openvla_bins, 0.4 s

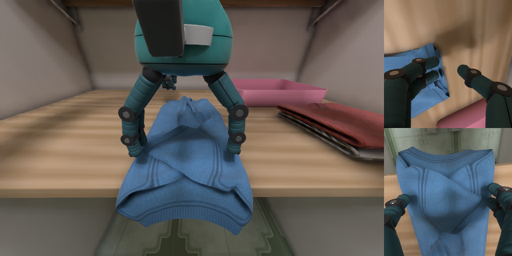R -9 20 177, -1 88 47, -100 -3 2, 113, tips 0 -66 146, 12 65 147, -12 65 146. L -71 -164 474, 10 67 74, 22 -74 64, 26, tips 0 23 146, 12 -20 146, -12 -21 146. Base. Head 2 28. Camera 951, 0 -88 -47

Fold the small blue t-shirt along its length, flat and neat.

128 124 129 128 131 130 223 128 132 128 128 125 128 128 124 128 128 128 128 128 128 128 54 128 128 128 128 128 128 128 128 128 128 128 128 128 128
